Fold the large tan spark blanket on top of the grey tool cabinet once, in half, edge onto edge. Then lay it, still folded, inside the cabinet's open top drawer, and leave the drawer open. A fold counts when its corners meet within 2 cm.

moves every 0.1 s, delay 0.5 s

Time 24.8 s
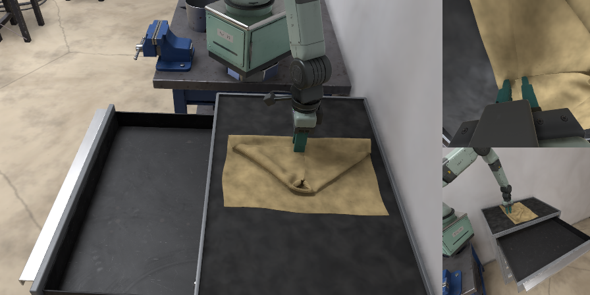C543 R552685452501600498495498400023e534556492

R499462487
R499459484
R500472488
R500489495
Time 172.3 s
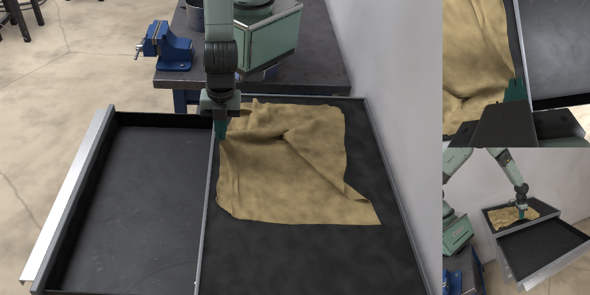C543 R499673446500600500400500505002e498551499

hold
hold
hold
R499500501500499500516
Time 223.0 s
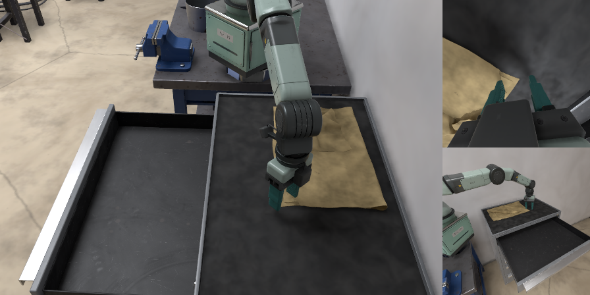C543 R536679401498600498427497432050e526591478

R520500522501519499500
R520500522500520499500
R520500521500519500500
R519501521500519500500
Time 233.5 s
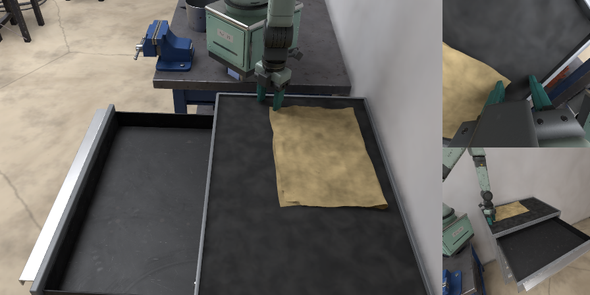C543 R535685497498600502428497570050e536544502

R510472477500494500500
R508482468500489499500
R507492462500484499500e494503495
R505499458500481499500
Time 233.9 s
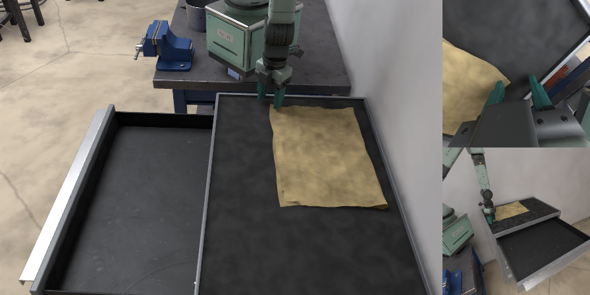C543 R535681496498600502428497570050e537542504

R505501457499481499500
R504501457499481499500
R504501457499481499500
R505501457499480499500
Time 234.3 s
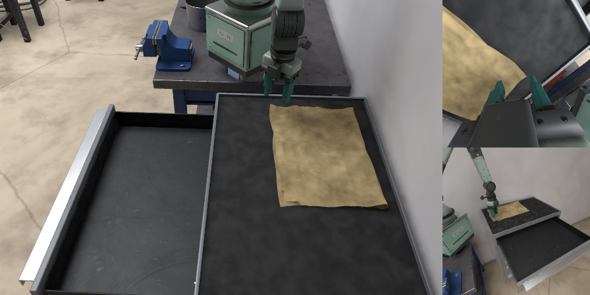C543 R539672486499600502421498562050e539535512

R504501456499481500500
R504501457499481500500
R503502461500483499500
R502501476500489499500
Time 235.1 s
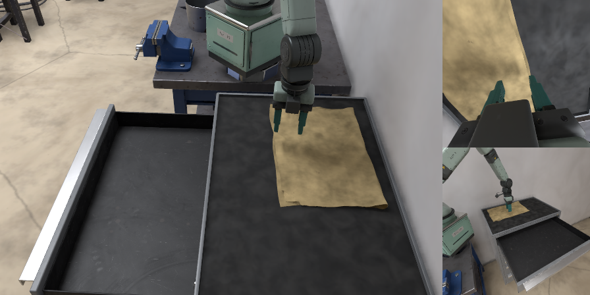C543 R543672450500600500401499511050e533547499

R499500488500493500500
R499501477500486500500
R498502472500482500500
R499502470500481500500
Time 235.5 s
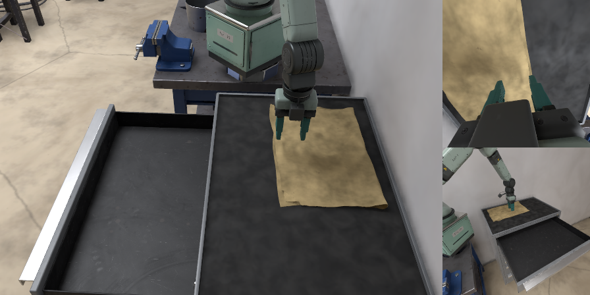C543 R544672446500600500400500505050e531550496

R498502471500481500500
R498502470500481500500
R498502470499481500500
R499502470499481500500
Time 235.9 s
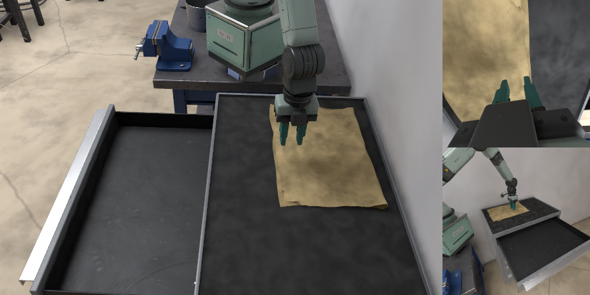C543 R543672441500600500400500495031e530553494

R500502470500481500500
R499502471500482500500
R499504472500482500500
R499507474499483500500
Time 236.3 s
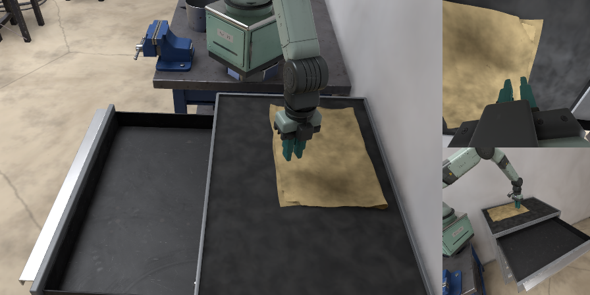C543 R543673428500600501406500465018e527561489

R499514479499489500500
R499520485
R500521490
R500518494500500500500
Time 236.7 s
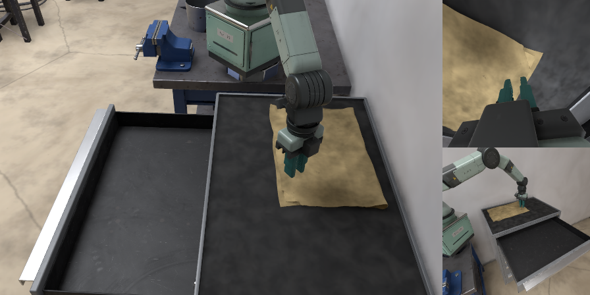C543 R543674415500600501419500441018e525571484

R500514497
R500510499
R500505500
hold
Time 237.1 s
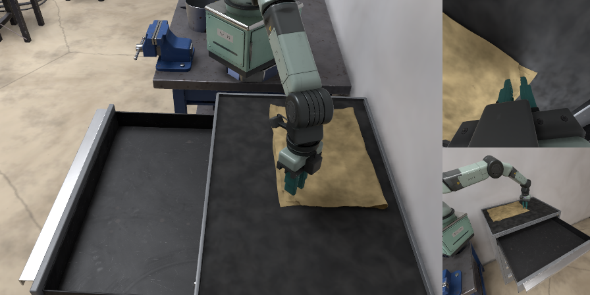C543 R543679408500600500427500431018e525584480

hold
R499503500500500500514
R498502500
R498502499
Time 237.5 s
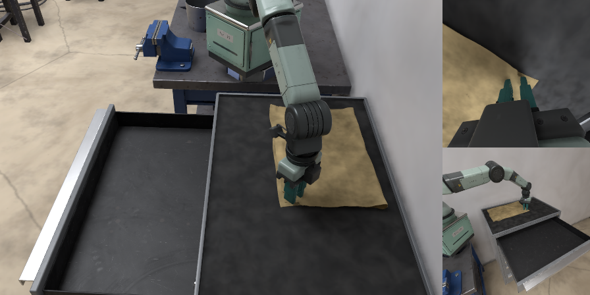C543 R543685406500600500428500431018e526590478

R497502499
hold
R498502500
R498502499
R497501499
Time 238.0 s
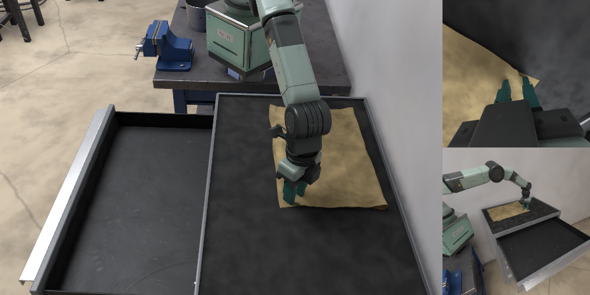C543 R543685406500600500428500431032e526590478

R498497500
R499490503
R500477510
R501469519500501500500
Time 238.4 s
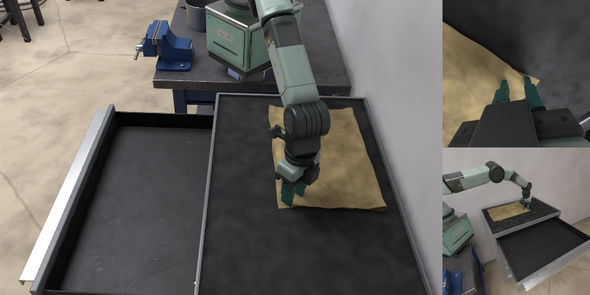C543 R542685406500600500428500431032e526591478

R501474525500507500500
R502487527501514500500e495465512
R502495528501518500500
R503498530500519500500
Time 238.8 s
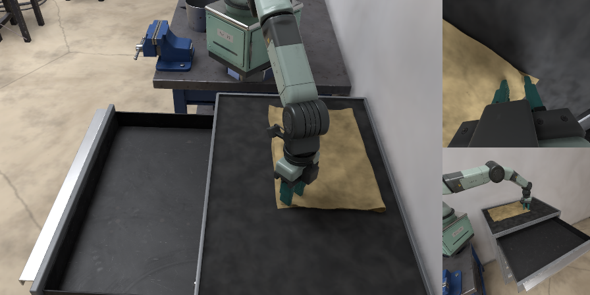C543 R541683406500600500428500431032e525589478

R502499531500519500500
R501500530501519500500
R502500529501519499500
R502500530500519500500
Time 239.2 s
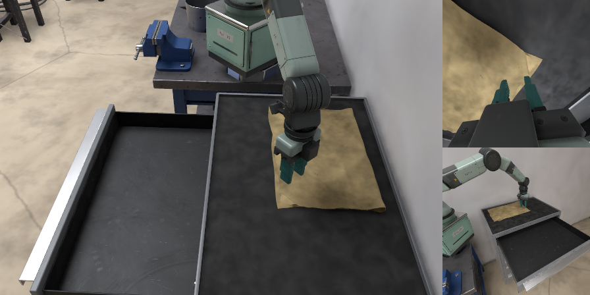C543 R542674415500600500421500438032e524573483

R502499530500518500500
R503499531500519500500
R502500530501519500500
R502500528501517500500
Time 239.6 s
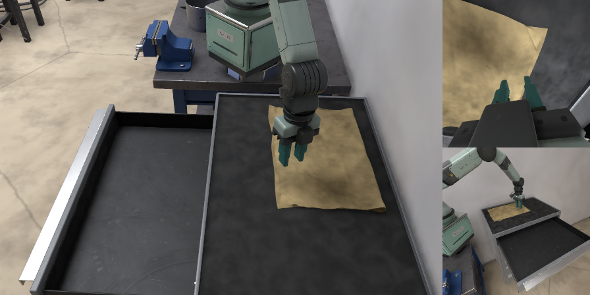C543 R542673426500600500409500459032e525562488

R500500518500511500500
hold
hold
hold
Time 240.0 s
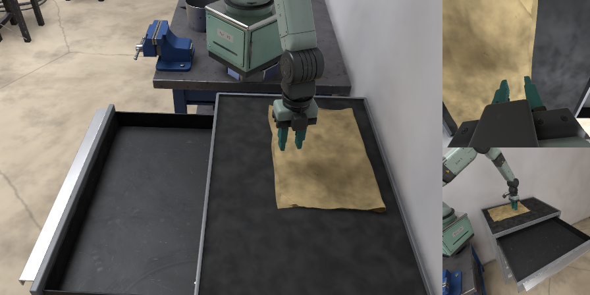C543 R543673440500600500401500488032e528554493

hold
R499513499
R498526498
R498528498
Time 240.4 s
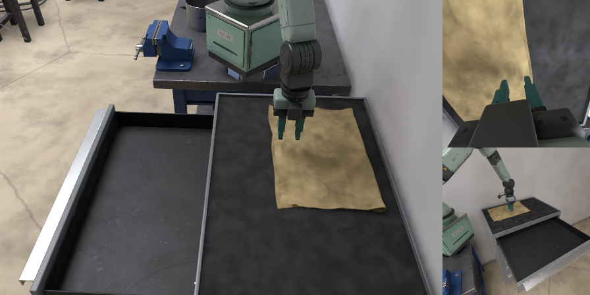C543 R543673448500600500400500505032e531550496

R500520499
R500513500
R500509500
R500505499
R500504500
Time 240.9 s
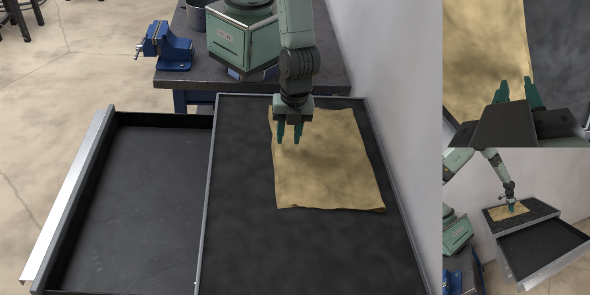C543 R543677447500600500400500504032e531553494

hold
hold
R500504500500500500490
R499504500500500500490
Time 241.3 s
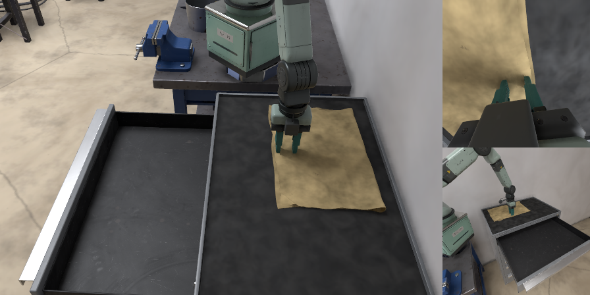C543 R542685447500600500400500504032e531558491

R498503500500500499490
R497504501
R498504501501500499490
R498504502501500500490
R497504502500500500490
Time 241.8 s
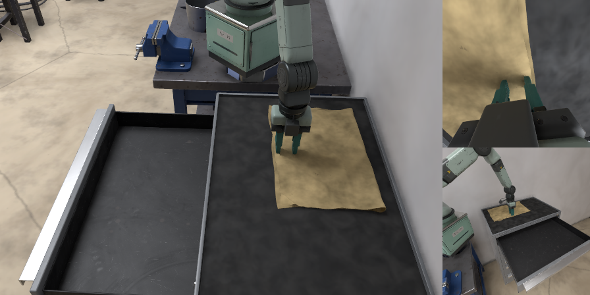C543 R542685447500600500400500504032e532558491

R499504502500500500493
R499504501500500500494
R499503501
R497499502
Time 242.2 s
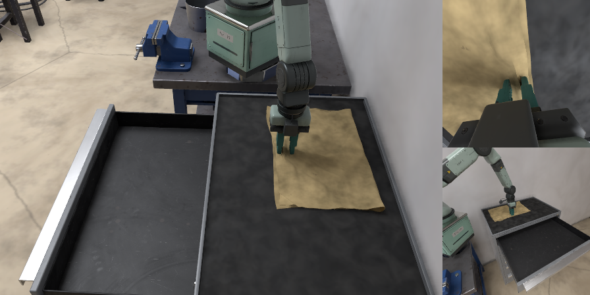C543 R542685446500600500400500504022e531558491

R494494502
R491489501
R488486501
R484485501
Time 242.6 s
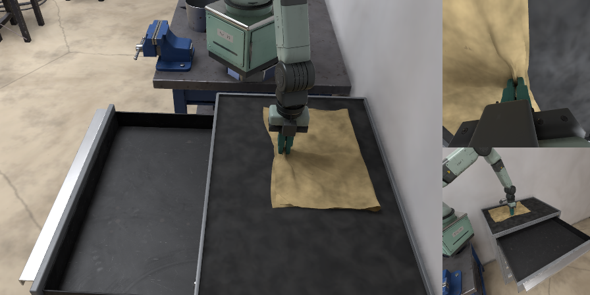C543 R541685446500600500400500505008e531558491

R483486501
R489490500
R495496501501500500500
hold
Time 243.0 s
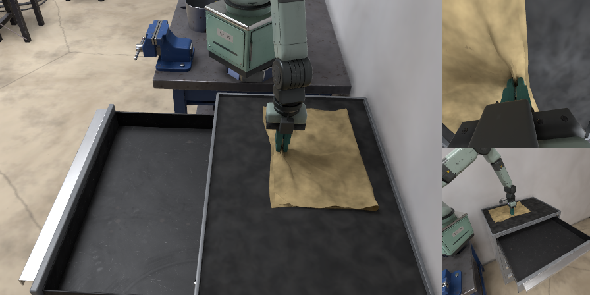C543 R539683447500600500400500504008e529556492

hold
hold
hold
R507495499
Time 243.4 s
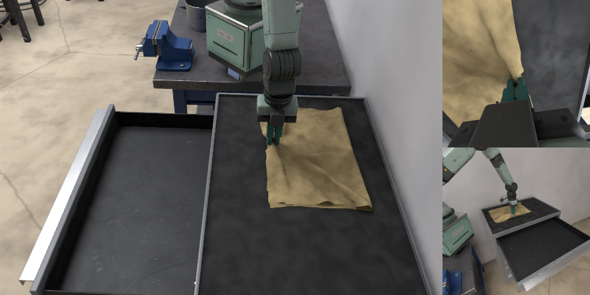C543 R533677447500600500400500505008e525552494

R513492499
R518496498
R517506499
R513513499
R509516500
R502516500
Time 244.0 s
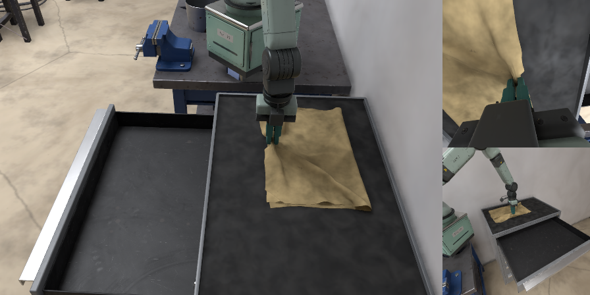C543 R533677447500600501400500505008e525552494

R499515500
R496512500
R497508500
R499504500
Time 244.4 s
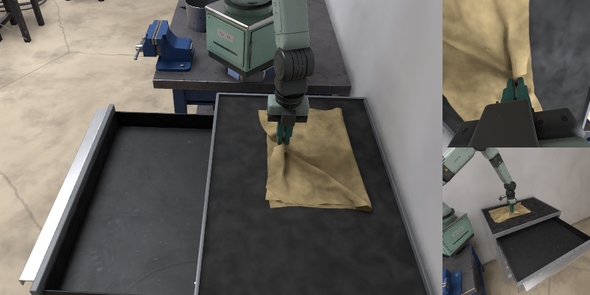C543 R540677447500600501400500504008e529553494

hold
R500501500
hold
R499501500
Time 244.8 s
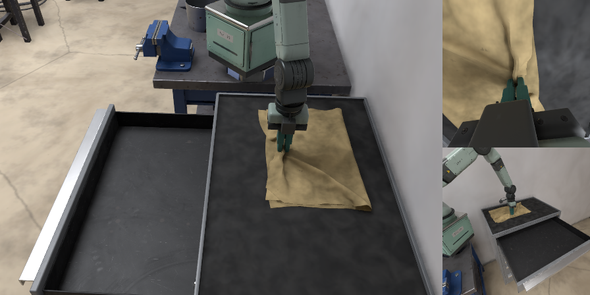C543 R540684447500600501400500505008e530557491

R496498500
R492496501
R489497501
R488499501
R491502501
R495505500
hold
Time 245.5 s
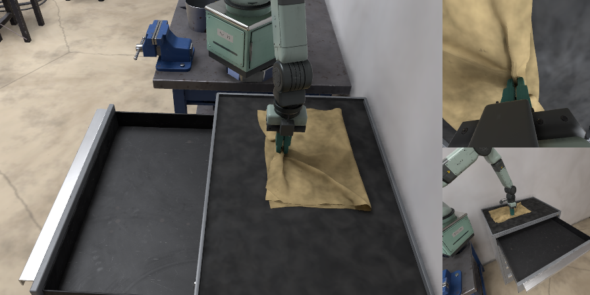C543 R539684447500600500400500505008e529558491

hold
hold
R499501501500500500526
R498501501
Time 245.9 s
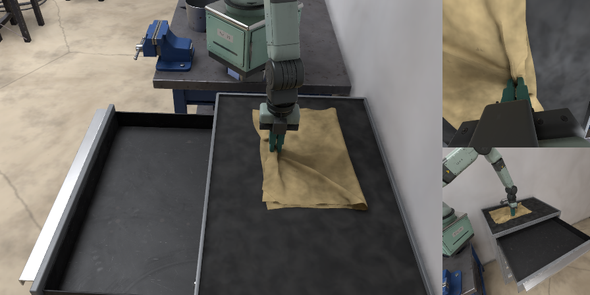C543 R535684447500600500400500505008e527557491

R497501501
R497501500
R497501500
R497501500
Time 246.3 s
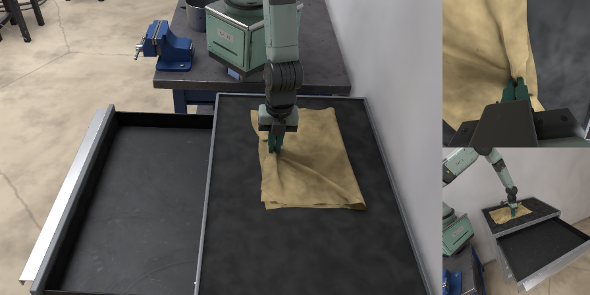C543 R535685447500600500400500504008e526557491

R497501501
R497500501
R498495501
R501488500
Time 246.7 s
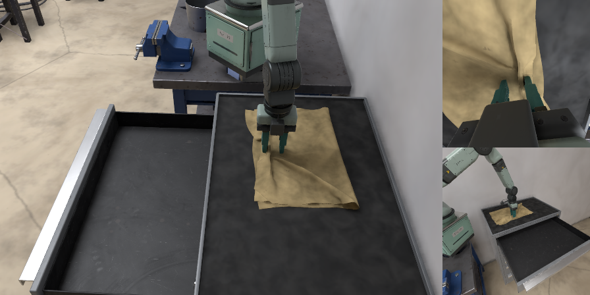C543 R534685447500600500400500505034e526557491

R510477499
R520471498
R534475498
R545484497
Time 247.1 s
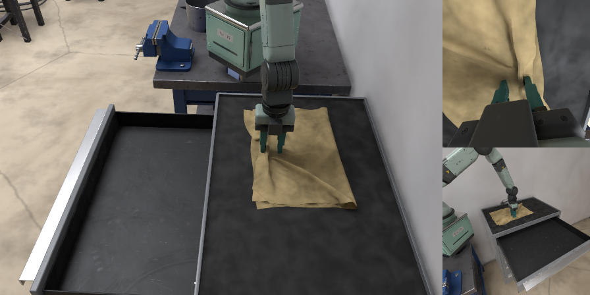C543 R532685447500600500400500505034e525557491

R553494497
R556499497e530508500
R557501497
R556501497
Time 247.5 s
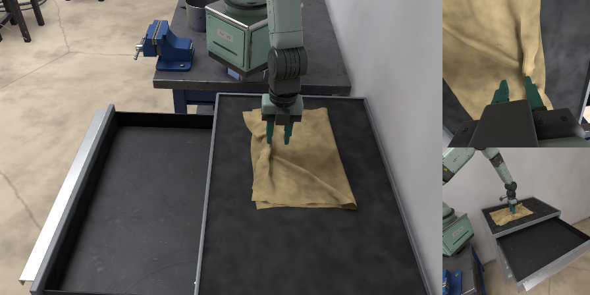C543 R538675447500600500400500504034e527552494

R557502497
R554502497
R535502498
hold
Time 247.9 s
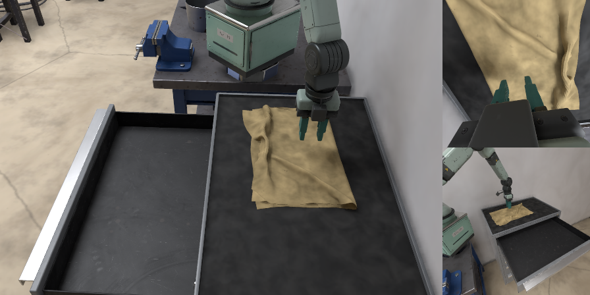C543 R557673446500600501400500504034e539552496

R501500499
hold
R496499500500500500486
R477497501
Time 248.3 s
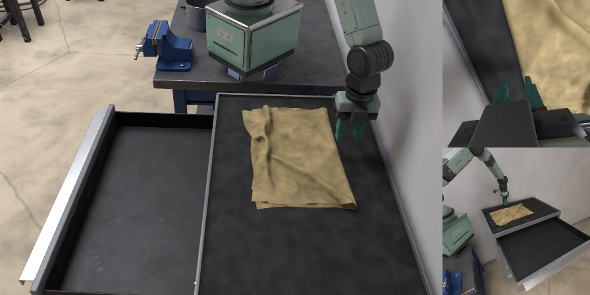C543 R582673445500600501400500504034e552558497

R456495501
R443494502
R443495503
R444498504
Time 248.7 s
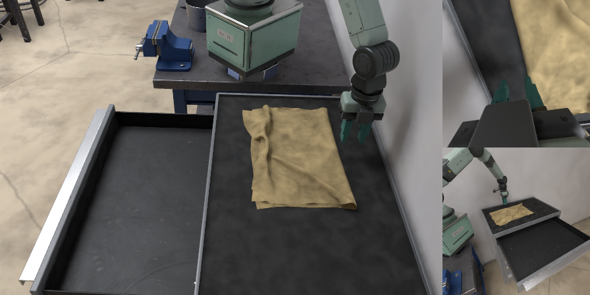C543 R583673445500600501400500504034e554559497

R447502504500500500500
R449506503
R452510503
R455511503
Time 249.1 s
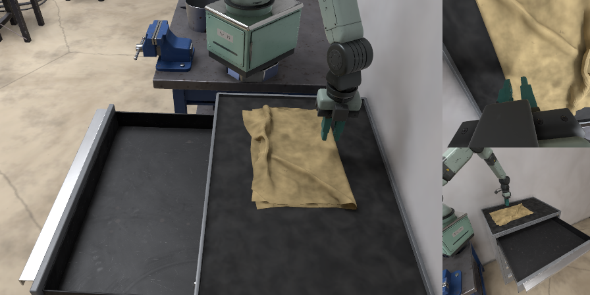C543 R566671445500600500400500505020e546554497

R455511503
R472507501
R489503500
hold
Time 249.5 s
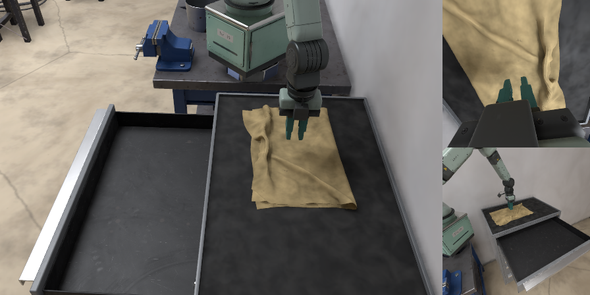C543 R546672446500600500400500505020e532550496

hold
R502508500
R502516500
R502518500
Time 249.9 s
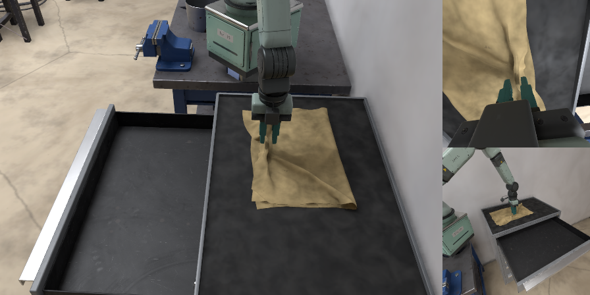C543 R530676447500600500400500504020e523551495

R501514500
R501510499
R500508500
R500507500
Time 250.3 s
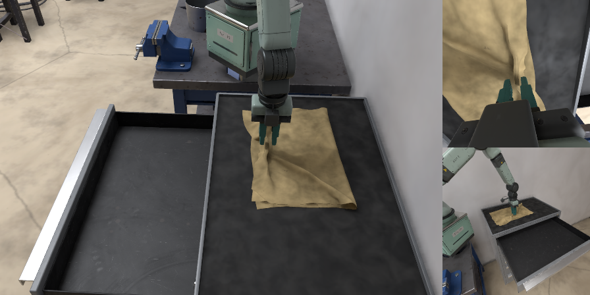C543 R530678447500600500400500504020e523552494

R500505500
R500503500
hold
hold
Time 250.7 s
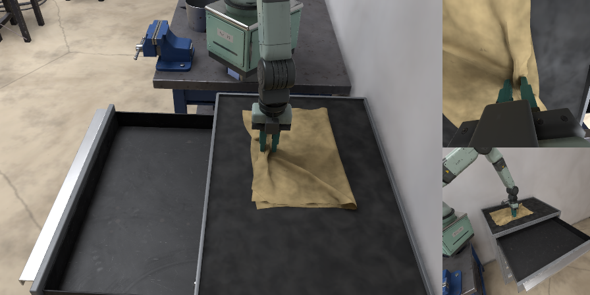C543 R530684447500600500400500504020e524556491

R499503501500500500538
R498503501
hold
R497503501
R497503501
R496503501
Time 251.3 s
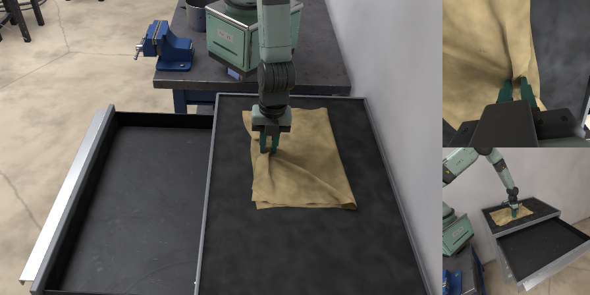C543 R530685447500600500400500505020e524557491

hold
R497503501
hold
hold
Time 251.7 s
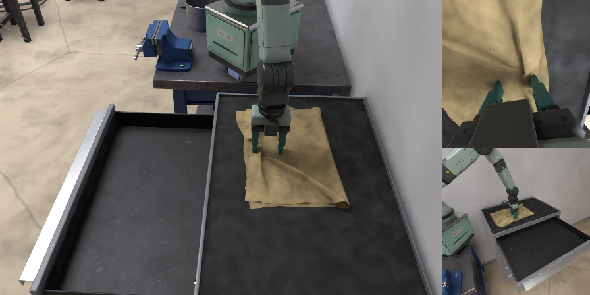C543 R530685447500600500400500504057e524557491

hold
R499498501500500499490
R499492501500500499490
R496491500500500500490
